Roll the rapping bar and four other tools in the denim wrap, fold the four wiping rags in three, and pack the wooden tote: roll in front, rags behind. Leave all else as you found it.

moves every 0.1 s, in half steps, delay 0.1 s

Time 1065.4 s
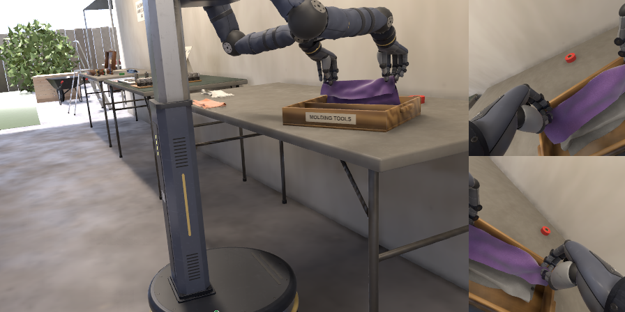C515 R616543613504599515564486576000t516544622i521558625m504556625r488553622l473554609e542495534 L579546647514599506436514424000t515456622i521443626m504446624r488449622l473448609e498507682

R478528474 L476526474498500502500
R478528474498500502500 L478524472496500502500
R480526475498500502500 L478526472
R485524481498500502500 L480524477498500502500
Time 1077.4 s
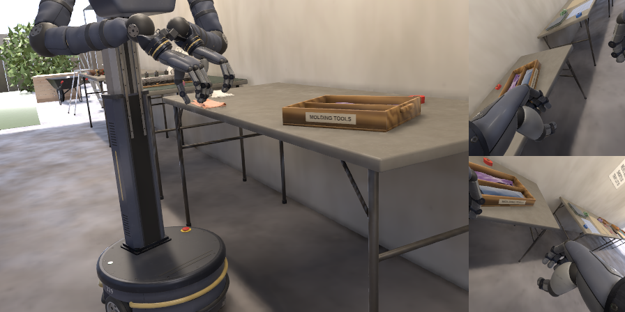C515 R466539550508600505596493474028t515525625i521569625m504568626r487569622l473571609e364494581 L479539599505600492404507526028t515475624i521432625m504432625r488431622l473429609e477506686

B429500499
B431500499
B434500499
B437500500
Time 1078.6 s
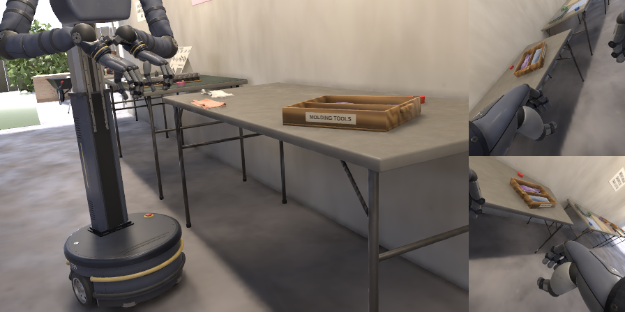C515 R414538602509600505596493474028t515525625i521569625m504568626r487569622l473571609e312494633 L427539651505600492404507527028t515475624i521432625m504432625r488431622l473429609e426506738

B487500500
B493500500
B498500503
B501500510
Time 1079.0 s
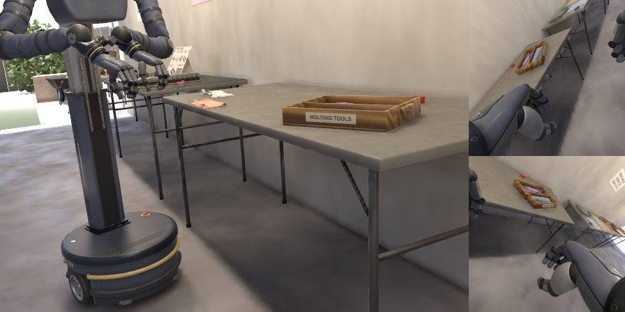C515 R410538607509600505596493474028t515525625i521569625m504568626r487569622l473571609e308494637 L423539655505600492404507527028t515475624i521432625m504432625r488431622l473429609e421506742

B501500519
B500500528
R502498504 B500500537
R502498504 L500498502500498500500 B500500545
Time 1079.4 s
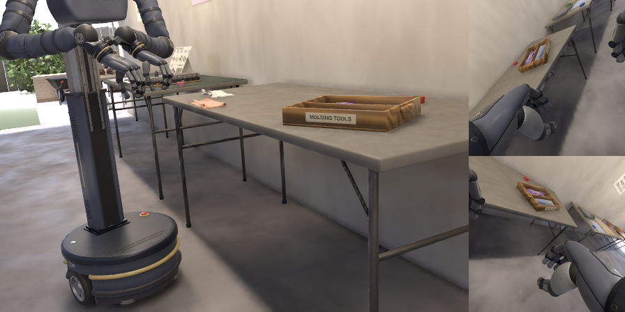C515 R416539609508600505597493479028t515525625i521569625m504568626r487569622l473571609e313494636 L427539659505600492403507522028t515475624i521432625m504432625r488431622l473429609e421506746

B500500552
L502500502 B500500558
B500500565
B500500570
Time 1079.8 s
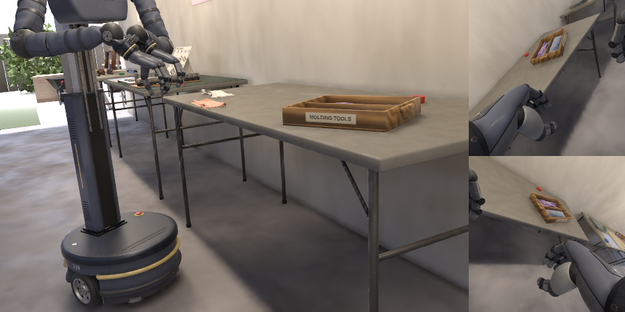C515 R435539621507600506600493493028t515525625i521569625m504568626r487569622l473571609e330494632 L439539672506600493400507506028t515475624i521432625m504432625r488431622l473429609e420506756

L500500502 B500500575
R500498502 B500500578
B500500581
R500500502 B500500583
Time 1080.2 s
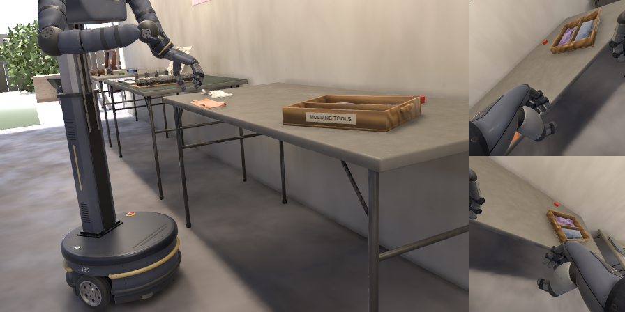C515 R459538643506600508599493515028t515525625i521569625m504568626r487569622l473571609e354494630 L452539693508600495401507485028t515475624i521432625m504432625r488431622l473429609e414506772

R500500502 B500500584
B500500584
B500500583
B500500581
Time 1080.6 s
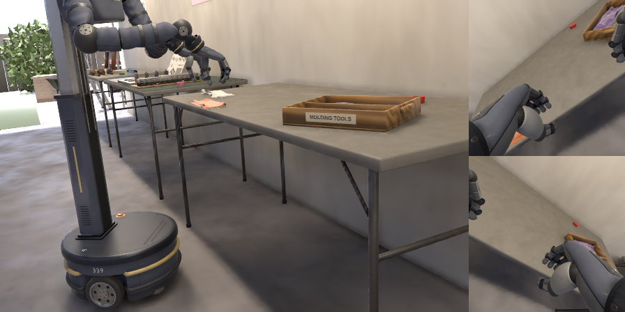C515 R480539674504600509592493539028t515525625i521569625m504568626r487569622l473571609e381494636 L460539720509600497408507461028t515475624i521432625m504432625r488431622l473429609e405506787

B500500578
B500500574
B500500569
B500500563
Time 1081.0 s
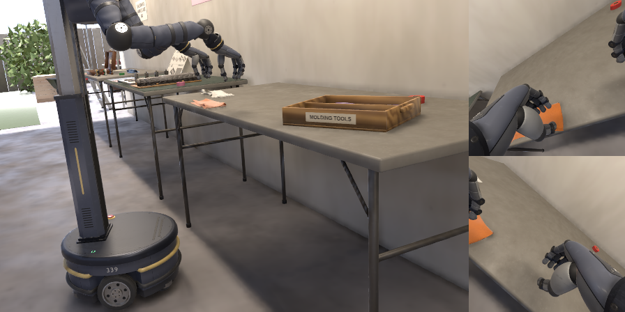C515 R492539707501600509580493559028t515525625i521569625m504568626r487569622l473571609e404494646 L462539747509600499420507441028t515475624i521432625m504432625r488431622l473429609e393506799

B500500557
R500500498 B500500550
B500500542
B500500534
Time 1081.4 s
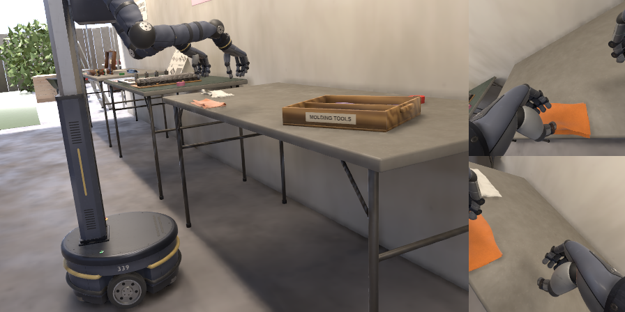C515 R496538732500600510569493572028t515525625i521569625m504568626r487569622l473571609e420494657 L459539767509600500431507428028t515475624i521432625m504432625r488431622l473429609e382506806

R500500498 L500500498 B500500525
B500500516
R500500496 L500500496 B500500508
hold
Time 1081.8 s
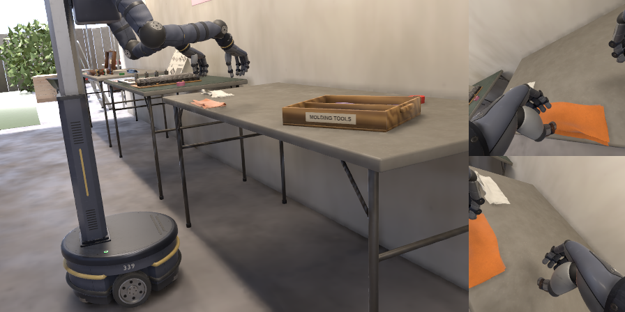C515 R496539744499600509563493577028t515525625i521569625m504568626r487569622l473571609e426494663 L457539776509600501437507423028t515475624i521432625m504432625r488431622l473429609e376506809

hold
hold
hold
R490506503502504498500t500499500m500501500r500501500 L494506506502502498500t500501500i500499500m500498500r500499500l500499500
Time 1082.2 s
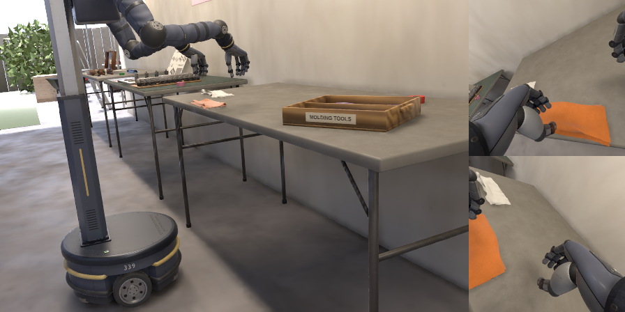C515 R496539744499600510563493578028t515525625i521569625m504568626r487569622l473571609e427494663 L457539776509600501438507422028t515475624i521432625m504432625r488431622l473429609e376506809

R480512505504506496500i500501500r500502500l500501500 L489512515502506498500t500503500i500496500m500496500r500497500l500496500
R461522513505512492500 L482522527506512496500r500497500
R445530518507518487500t500498500m500501500l500502500 L477528536507518491500t501504500i500496500m500496500r500496500l500496500
R433536521509520483500l500501500 L473534544507522489500t501504500i500497500r500496500l500497500
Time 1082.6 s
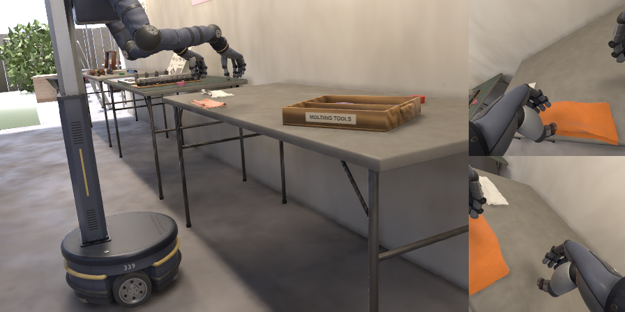C515 R491542746504599513567488573030t514525625i521570625m504569626r487570622l473572609e421496663 L454543780512599504433511427034t514478624i521428625m504428625r488428622l473426609e373507813

R431538521511522481500i500501500m500502500r500501500l500501500 L471538546507522491500t500504500i500497500m500497500r500496500l500497500
R431540521511522483500l500501500 L471540548509522491500t500504500i500496500m500496500r500496500l500496500
R433540521511522483500t501498500i500502500r500502500 L469540546509522489500t500504500r500497500e455488567
R433540521511524483500l500501500 L469540548509522489500t500504500i500496500m500496500r500496500l500496500
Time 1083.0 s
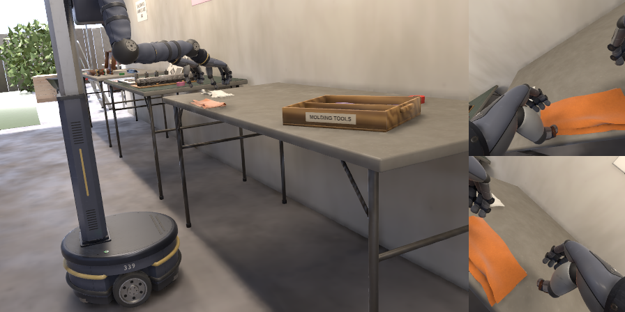C515 R477550750519596519576474560033t514523625i521571625m504571626r487571622l473573609e400506666 L448551790520598507423520440043t515482624i521424625m503424625r488423622l473421609e362507826

R431542521511524483500m500501500l500502500 L467538548509522491500t500504500i500497500m501497500
R435540521509522483500 L467538547507520491500t500504500i500496500m501496500r500496500l500496500
R441538520509518485500l500501500 L473534544507518491500i500497500m500497500
R457530515507514487500 L480526534506514494500t500503500i500497500m500497500r500497500l500497500
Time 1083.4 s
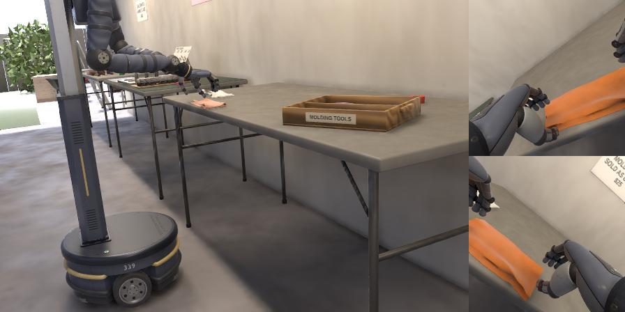C515 R463558755533592522580460544036t515521625i521572625m504572626r487573622l473575609e371511680 L442559800528596510416529454052t515487624i521420625m504419625r488419622l473417609e353503838

R475518510503510492500 L487516521504510496500
R490508505 L497508508
R498504500 L500502502
hold
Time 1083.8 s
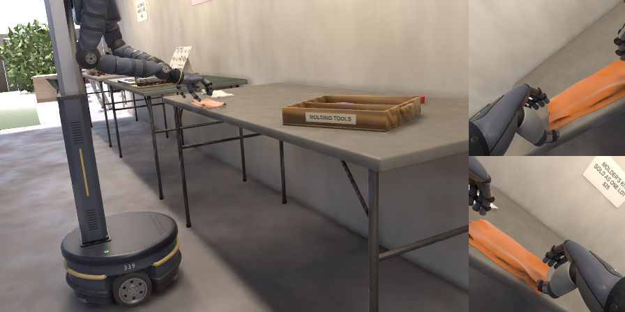C515 R459562757539589522581455539036t515521625i521572625m504572626r487573622l473575609e357509692 L440562804531595510414532460056t515489624i521418625m504417625r487417622l473415609e348500843

L500500500
Rt500499500i500501500m500501500r500501500
R498504502 L500504500
R498508502i500501500l500501500e504500498 L500508500t500501500i500499500m500499500r500499500l500499500
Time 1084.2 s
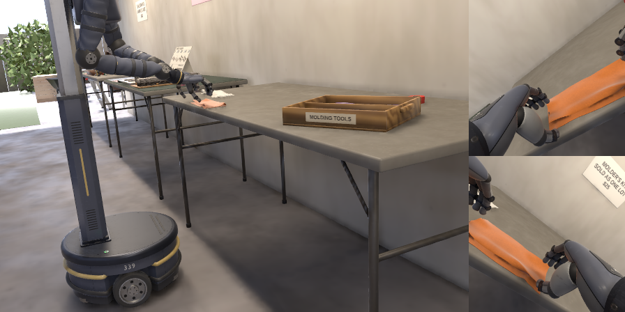C515 R459562757539589522581455539036t515521625i521572625m504573626r487573622l473575609e357509692 L440562804531595511414532460057t515489624i521417625m504417625r487417622l473415609e348501843

R500510500500500502500t500499500e508500495 L500512500
R500512500e506502498 L500512500i500499500m500499500
R500512500e504502500 L500512500500500502500
R500510500e504502500 L500512500
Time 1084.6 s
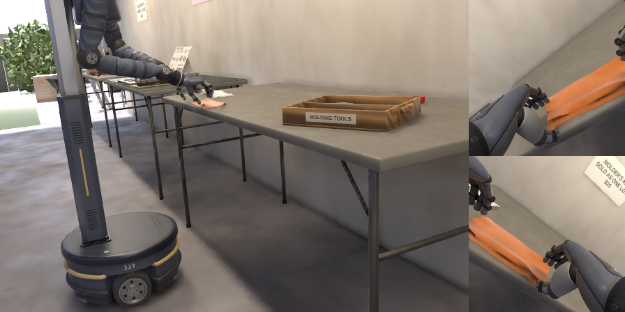C515 R458564757538590522581456539038t515520625i521573625m504573626r487574622l473576609e358509692 L440564804531595511414532460058t515490624i521417625m504416625r487416622l473413609e348501842

R500510500498500502500t500499500i500501500m500501500r500501500l500501500e504500500 L500512500t500502500i500498500m500498500r500498500l500499500
R500512498e504502500 L500512498
R500512498e504502500 L500512498m500499500
R500512498e504502498 L498512500498502502500
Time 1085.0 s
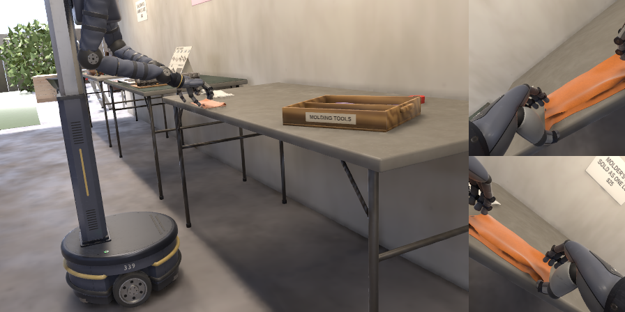C515 R458567757537590521582457539039t515520625i522574625m504574626r487574622l473577609e359509692 L440567804530595511414532460061t515491624i521415625m504415625r487414622l473412609e349501841

R498512500e504500500 L498510500
R498512500500500502500t500499500i499501500m500501500r500501500e504500500 L498510502m500499500l500499500
R498512500e504500500 L500510500
R500512498e504502500 L500512500
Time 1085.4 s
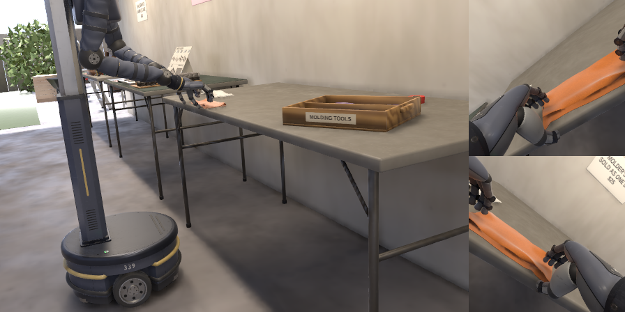C515 R458569756536591521582458539040t515519625i521574625m504575626r487575622l473577609e360509692 L440569804529595510414531460062t515492624i521415625m504415625r487414622l473412609e349501841

R500512498e504502502 L500512498
R500512498e504502502 L500512498
R500510500498500502500 L500512500
R500510500 L500512500
